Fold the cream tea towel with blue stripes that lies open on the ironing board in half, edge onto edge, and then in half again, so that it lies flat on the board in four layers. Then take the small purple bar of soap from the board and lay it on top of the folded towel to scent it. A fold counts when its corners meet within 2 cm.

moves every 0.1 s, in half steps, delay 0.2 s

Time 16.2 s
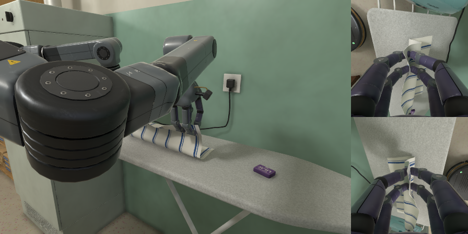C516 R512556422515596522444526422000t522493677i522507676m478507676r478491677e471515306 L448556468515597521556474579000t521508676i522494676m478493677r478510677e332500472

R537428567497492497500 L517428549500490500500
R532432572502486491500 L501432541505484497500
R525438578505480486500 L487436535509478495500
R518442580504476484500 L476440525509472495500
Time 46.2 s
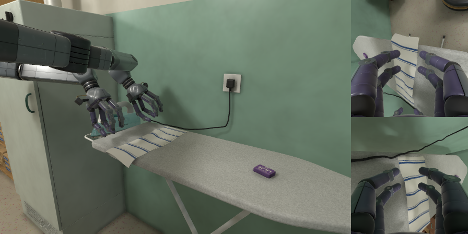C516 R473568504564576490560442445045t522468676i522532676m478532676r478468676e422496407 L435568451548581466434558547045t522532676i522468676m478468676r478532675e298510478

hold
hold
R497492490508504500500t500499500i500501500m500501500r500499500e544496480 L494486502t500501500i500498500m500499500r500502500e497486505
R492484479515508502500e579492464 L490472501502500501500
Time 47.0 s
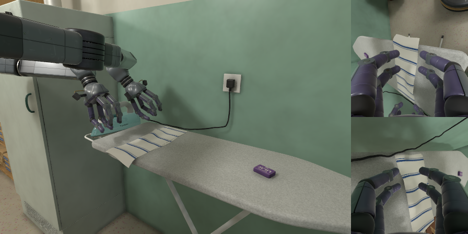C516 R471565500563577494557448436047t522467676i522533676m478533676r478467676e436495401 L433563451546582467433557548047t522533676i522467676m478467676r478533675e296507479

R484476450528520505500i500502500m500502500 L473444501505500509500
R484478448529520507500t500498500i500502500m500502500r500498500 L471446500507502511500t500502500i500498500m500498500r500502500
R484482448529520507500 L467448501507502511500
R484484450527520507500t500498500i500502500m500502500r500498500 L464452504508500512500t500502500i500498500m500498500r500502500
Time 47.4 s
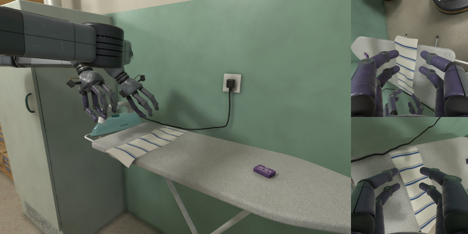C516 R468560490560580503550465421051t522465676i522535676m478535676r478465676e452493388 L427552452542586471430551549051t522535676i522465676m478465676r478535676e294500480

R483486453527520507500t500499500 L457456503510500514500
R483488451527520509500t500499500 L454464504510500514500
R484492450527520509500r500499500 L449474503510500516500
R484494450525520510500 L445486503511502518500
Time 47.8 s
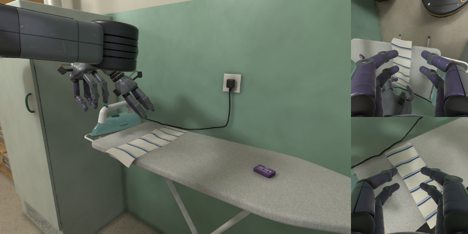C516 R465557481558581511540484410054t522463676i522537676m478537676r478464676e464493374 L420543452535590476426543552055t522537676i522463676m478463676r478537676e292493481

R484496450525520510500 L445494504511500518500
R485498452526520512500 L445498504511500518500
R485500452526520512500 L445500503513500519500
R484502450526520512500 L447500502513500517500
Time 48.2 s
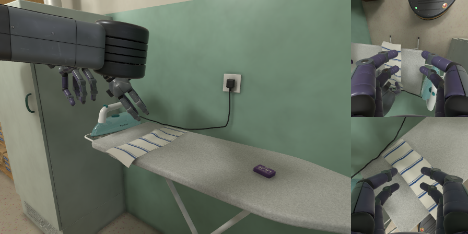C516 R461556469553582521525509404055t522463676i522537676m478537676r478463676e471496361 L406539454523596484422528555055t522537676i522463676m478463676r478537676e287488481

R484508450524520512500 L449500501511502518500
R483508453524520512500 L451500503509500516500
R483512453525520514500 L455500504510500514500
R485516452525518514500 L459500503510500514500
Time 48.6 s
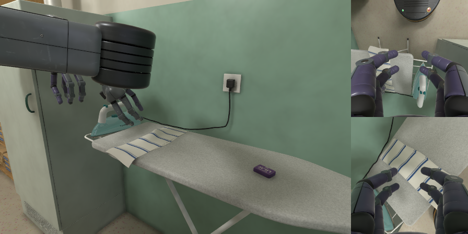C516 R458557458550581530509530405055t522463676i522537676m478537676r478463676e475498347 L394539454511599493419513558055t522537676i522463676m478463676r478537676e284484481

R486520450525518514500 L463500502508500514500
R484524450525518514500 L471500502505500511500
R485524452525518516500 L486500502503500505500
R483526453523518517500
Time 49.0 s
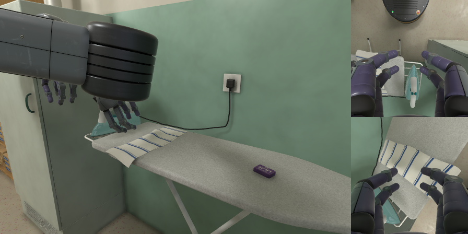C516 R454560448546580539491548413055t522463676i522537676m478537676r478463676e477501332 L385539455501600499418502558055t522537676i522463676m478463676r478537676e282482480

R485528452523518517500
R486530454523518517500
R486532456521516515500
R487532458519514516500
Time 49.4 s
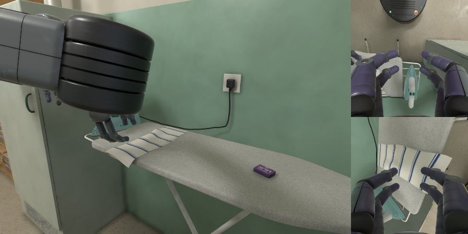C516 R451566438542577547473561425055t522463676i522537676m478537676r478463676e477502317 L384539455500600500418500558055t522537676i522463676m478463676r478537676e281482480

R488528464516512514500
R491522473513508511500
R494512485
R499502496501502502500
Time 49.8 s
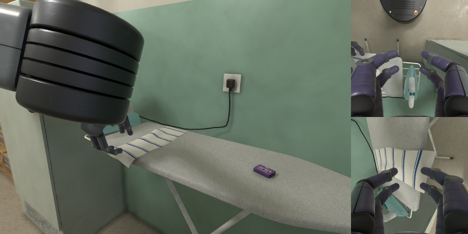C516 R448573430539575554459566437055t522463676i522537676m478537676r478463676e475501305 L384539455500600500418500558055t522537676i522463676m478463676r478537676e281482480

hold
R501500502500500500500
R500500500
hold
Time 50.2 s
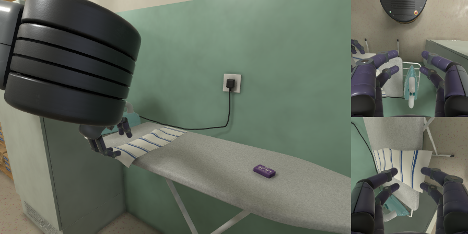C516 R448573429538575555457567439055t522463676i522537676m478537676r478463676e474501303 L384539455500600500418500558055t522537676i522463676m478463676r478537676e281482480

R498510499500502500500t500496500i500504500m500504500r500496500
R491534498500506500500
R490560501500508500500r500497500
R497574503e499530527
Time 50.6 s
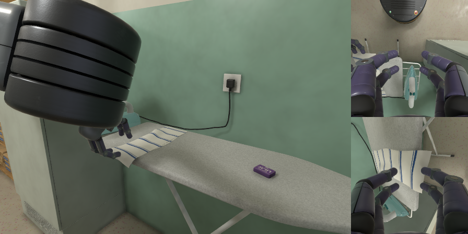C516 R447575428539574554456567440058t522461676i522538676m478538676r478461676e474501303 L384539455500600500418500558055t522537676i522463676m478463676r478537676e281482480

R506568509t500501500i500499500m500499500r500501500e500520525
R519538524e502514522
R522508529i500499500m500499500 Le502494499
R516486521t500504499i500494499m500494499r500506499
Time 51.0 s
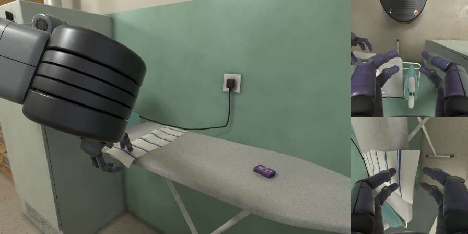C516 R447589429541574553455567441062t522459676i522540676m478540676r478460676e474507308 L384539455500600500418500558055t522537676i522463676m478463676r478537676e281482480

R506478509t500502500i500498500m500498500r500502500
R502476501t500505500i500495500m500495500r500505500 L498500499
R499474498t500504500i500496500m500496500r500504500
R497474497t500505500r500505500
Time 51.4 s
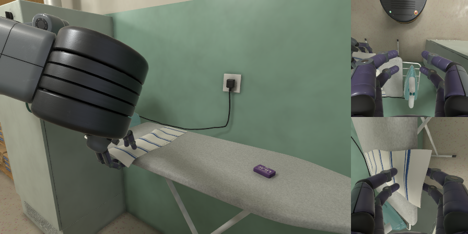C516 R450587434540574553455567441055t522463676i522537676m478537676r478463676e475507311 L384539455500600500418500558055t522537676i522463676m478463676r478537676e281481480

R497474497t500505500i500495500m500495500r500505500
R497480497t500505500i500496500m500496500r500505500
R497486497t500505500i500496500m500496500r500505500
R497492497t500505500i500496500m500496500r500505500
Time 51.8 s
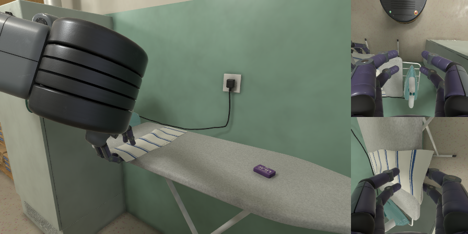C516 R450581433540574553455567441044t522469676i522532676m478532676r478468676e475505309 L384539455500600500418500558055t522537676i522463676m478463676r478537676e281481480

Rt500505500i500496500m500496500r500505500
R498500499t500505500i500496500m500496500r500505500
R497502497t500505500i500490500m500490500r500505500
R497504497t500505500i500496500m500496500r500505500
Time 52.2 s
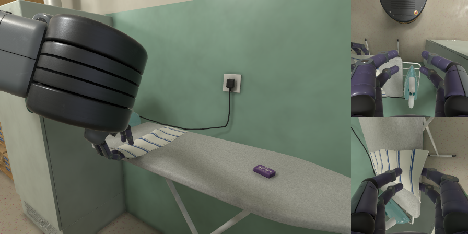C516 R450580433540574553455567441033t522475676i522527676m478527676r478474676e475504308 L384539455500600500418500558055t522537676i522463676m478463676r478537676e281481480

R499506496t500505500i500491500m500491500r500504500
Rt500505500i500496500m500496500r500505500
R498504499t500505500i500496500m500496500r500504500
R497504497t500505500i500495500m500495500r500505500
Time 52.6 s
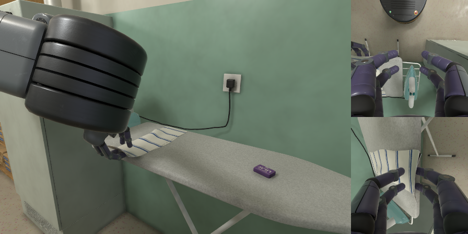C516 R449581432540574553455567441020t522481676i522520676m478520676r478480676e475504308 L384539455500600500418500558055t522537676i522463676m478463676r478537676e281481480

R497506495t500505500r500505500
R497504495t500505500i500495500m500495500r500505500
R497502497t500505500i500495500m500495500r500505500
Rt500505500i500495500m500495500r500505500
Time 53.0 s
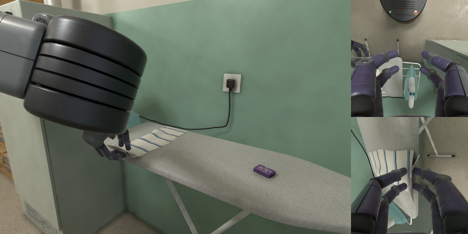C516 R449582431540574553455567441008t522487676i522515676m478515676r478485676e475505308 L384539455500600500418500558055t522537676i522463676m478463676r478537676e281481480

R498500501t500505500i500495500m500495500r500505500
Rt500505500i500495500m500495500r500505500
R500500500t500506500i500494500m500494500r500505500
Rt500504499i500492499m500493499r500507499
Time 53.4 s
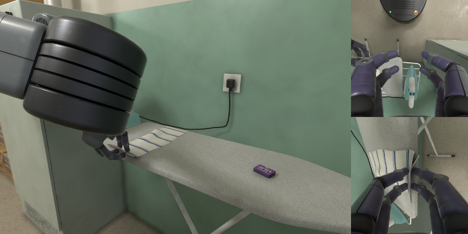C516 R448582431540574553455567441001t522491677i522512677m478511676r478489676e475505308 L384539455500600500418500558055t522537676i522463676m478463676r478537676e281481480

Rt500502499i500497499m500492499r500508499
Rt500507497i500493497m500493497r500506497
Rt500511496i500489495m500489495r500511495
Rt500514494i500484493m500484492r500516492
Ri500482492m500483492r500517492
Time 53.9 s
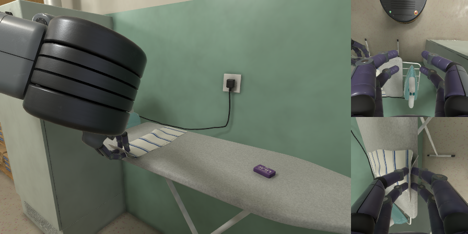C516 R448582431540574553455567441000t522492678i522511678m478510678r478489678e475505308 L384539455500600500418500558055t522537676i522463676m478463676r478537676e281481480

Rt500513494
R491498490495500503500
R480498472488500509500
R470496458483500513500
R464494450478500516500
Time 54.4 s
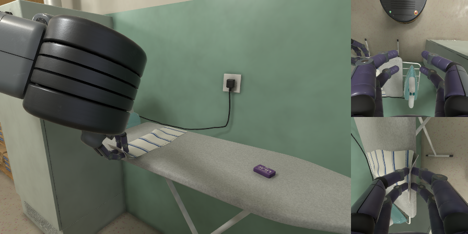C516 R447582429539577551453564439000t522493677i522511677m478510678r478490677e475505308 L384539455500600500418500558055t522537676i522463676m478463676r478537676e281481480

R462490444474500519500
R460488443475500521500
R460478443475500521500i500483493
R463458448474498519500
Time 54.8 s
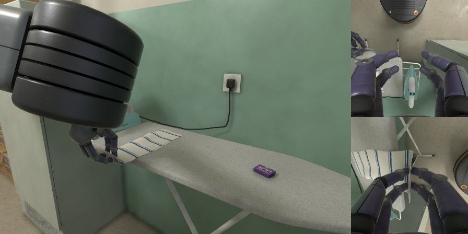C516 R439581418529588537446547430000t522493677i522510677m478510678r478490677e475502305 L384539455500600500418500558055t522537676i522463676m478463676r478537676e281481480

R486442479478496516500
R517432524484496510500
R538432556489496507500
R548438570489498507500
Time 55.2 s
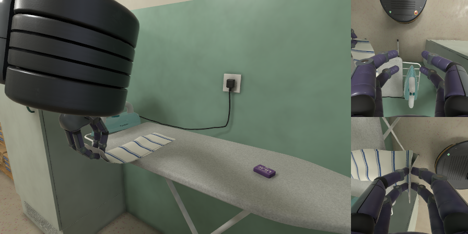C516 R434571410517596522443528423000t522493678i522510677m478510678r478490677e475498302 L384539455500600500418500558055t522537676i522463676m478463676r478537676e281481480

R553448573491498506500e512498567
R554456577493498506500
R554466577495498503500
R554474579495498503500
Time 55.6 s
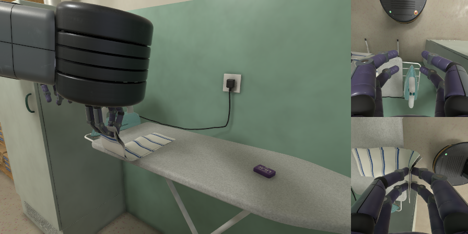C516 R444559425511598516443519420000t522493678i522510677m478510678r478490677e477498315 L384539455500600500418500558055t522537676i522463676m478463676r478537676e281482480

R554482577497500503500
R553488575498500501500
R539494552500500500500
R516498522
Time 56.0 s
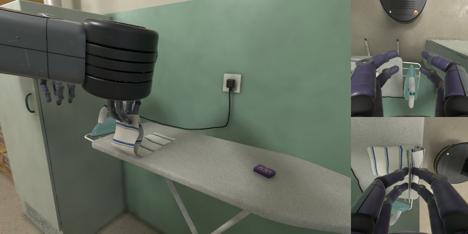C516 R455554442508599512444514419000t522493678i522510677m478510678r478490677e478499330 L384539455500600500418500558055t522537676i522463676m478463676r478537676e281482480

hold
R499498496501500498500
hold
hold
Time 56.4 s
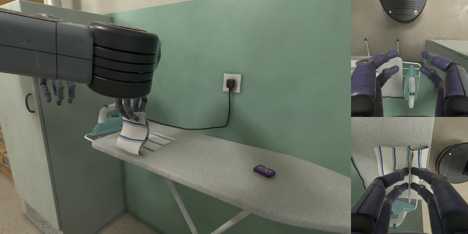C516 R459553446508599511444514419000t522493678i522510677m478510678r478490677e477500336 L384539455500600500418500558055t522537676i522463676m478463676r478537676e281482480

hold
hold
hold
hold
R518508520491502506500
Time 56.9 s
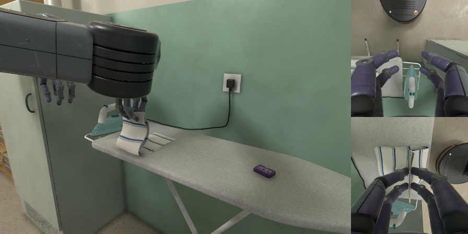C516 R459553446508599511444514419000t522493678i522510677m478510678r478490677e477500336 L384539455500600500418500558055t522537676i522463676m478463676r478537676e281482480

R536518540483504513500
R548530553479504516500
R549538559479504514500
R545546558483504513500
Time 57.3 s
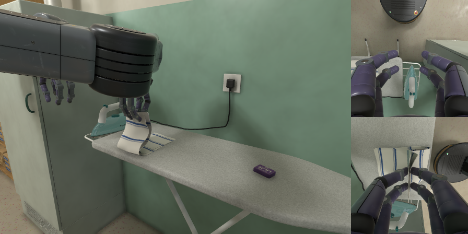C516 R462555450503600505442506419000t522493678i522510677m478510678r478490677e476500343 L384539455500600500418500558055t522537676i522463676m478463676r478537676e281482480

R540550556486504510500
R539552552489504507500
R536554548491502505500
R530554542495502503500
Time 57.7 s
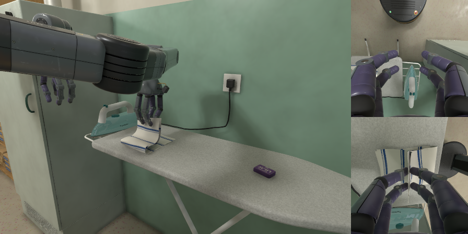C516 R472565462492599490440487421000t522492678i522510677m478510678r478490677e469502363 L384539455500600500418500558055t522537676i522463676m478463676r478537676e281482480

R524550537496502501500
R523544531498500501500
R517536524
R510522514
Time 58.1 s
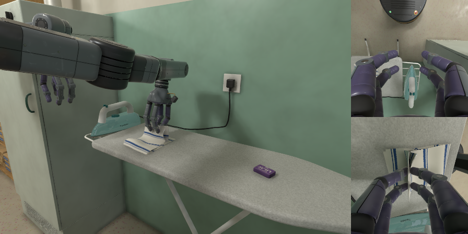C516 R478576471487598484439479423000t522492678i522510677m478510678r478490677e457503381 L384539455500600500418500558055t522537676i522463676m478463676r478537676e281482480

Rm500483492r500516493
R507502502t500509495i500489495m500488494r500511495
R507502504t500504497i500494498m500494497r500506497
R509498510505500495500t500492497i500507499m500507498r500493498
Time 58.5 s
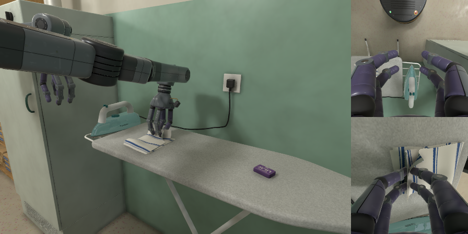C516 R480581475487598484440479423000t522491678i522510677m478510678r478490677e451502388 L384539455500600500418500558055t522537676i522463676m478463676r478537676e281482480

R508496514511500489500t500500498i500500499m500500499r500500499
R512492520515500488500t500493498i500509499m500509499r500492499
R516486522516500490500t500497500i500505500m500504500r500496500
R519476526516500490500t500488500i500513500m500512500r500488500
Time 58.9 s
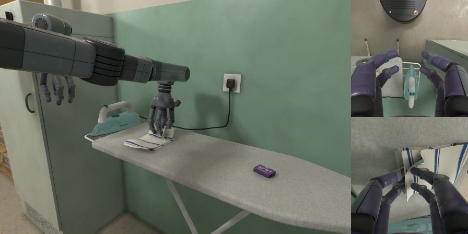C516 R482580477491599487439485422007t522486676i522512676m478513676r478487676e452502386 L384539455500600500418500558055t522537676i522463676m478463676r478537676e281482480

R517468526514500490500t500497500i500504500m500504500r500496500
R512452520509500494500t500490500i500510500m500510500r500489500
R505442509503500497500t500497500i500503500m500504500r500496500
R492452486503498497500t500489500i500511500m500512500r500488500
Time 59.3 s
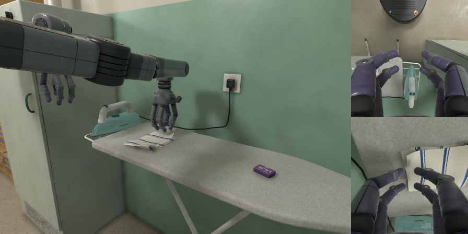C516 R486576483499600499438498421025t522478676i522522676m478521676r478479676e456501383 L384539455500600500418500558055t522537676i522463676m478463676r478537676e281482480

R478470465503498497500t500489500i500511500m500511500r500489500
R470484450505498497500t500494500i500507500m500507500r500494500
R462490442507496496500t500494500i500507500m500506500r500494500
R456498435507496496500m500504500
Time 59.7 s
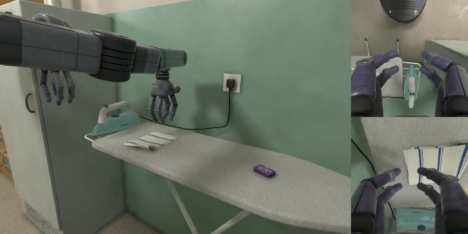C516 R485566481502600502439503421043t522468676i522531676m478531676r478469676e462498376 L384539455500600500418500558055t522537676i522463676m478463676r478537676e281482480

R453510434505496497500
R455520433505496497500r500498500
R459530439506496498500
R466538449504496499500
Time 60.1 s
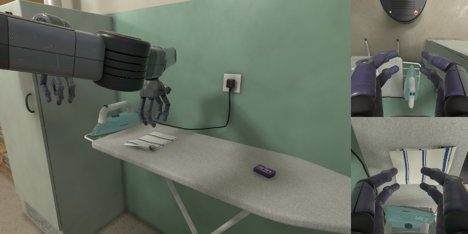C516 R477565469506600508441510420054t522463676i522537676m478537676r478464676e472501356 L384539455500600500418500558055t522537676i522463676m478463676r478537676e281482480

R477548469
R487552483
R490546486
R490534486
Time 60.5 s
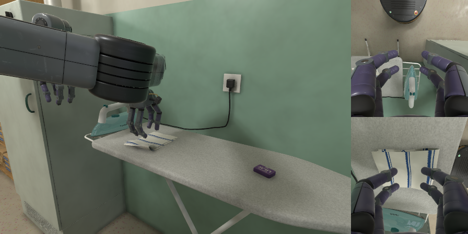C516 R469573457508599512444515419056t522462676i522537676m478538676r478463676e475504344 L384539455500600500418500558055t522537676i522463676m478463676r478537676e281482480

R491520490
R496512493
Ri500501501
R499500498
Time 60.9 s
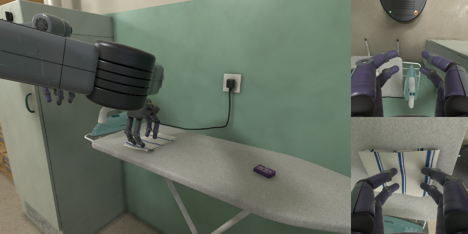C516 R467580454508599512444514419055t522462676i522537675m478537676r478463676e475506342 L384539455500600500418500558055t522537676i522463676m478463676r478537676e281482480

R500482500i500503502
R503456503i500504501m500502501
R508428512m500501500
R515414523i500500499
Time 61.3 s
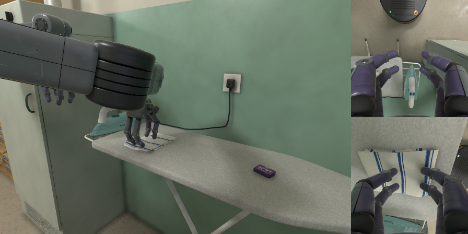C516 R467580454508599511444514418054t522462676i522536676m478536676r478463676e475506342 L384539455500600500418500558055t522537676i522463676m478463676r478537676e281482480

R527418538
R530436542
R517468524
R504492507
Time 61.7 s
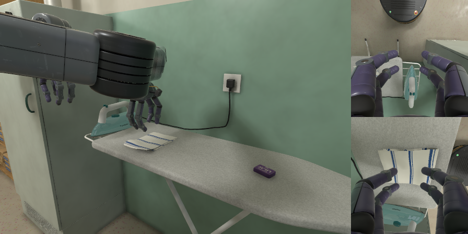C516 R470563459508599512444514419056t522462676i522538676m478538676r478463676e475501346 L384539455500600500418500558055t522537676i522463676m478463676r478537676e281482480

hold
hold
hold
hold
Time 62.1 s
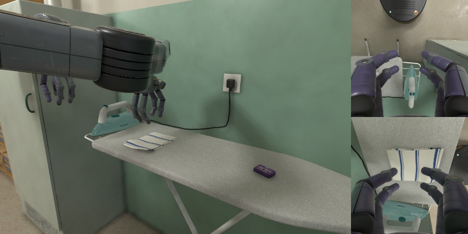C516 R473558462508599511444514419056t522462676i522538676m478538676r478463676e474500349 L384539455500600500418500558055t522537676i522463676m478463676r478537676e281482480

hold
hold
R509538489493500504500
R520576480486500510500
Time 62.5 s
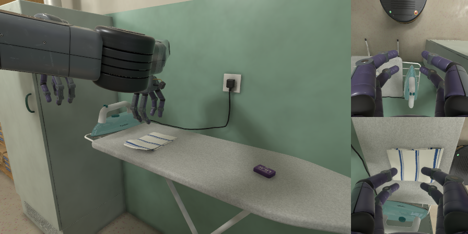C516 R473559462508599511444514419056t522462676i522538676m478538676r478463676e474500349 L384539455500600500418500558055t522537676i522463676m478463676r478537676e281482480

R525588477484500510500
R524576481488500509500
R511562489493500506500
R500550494
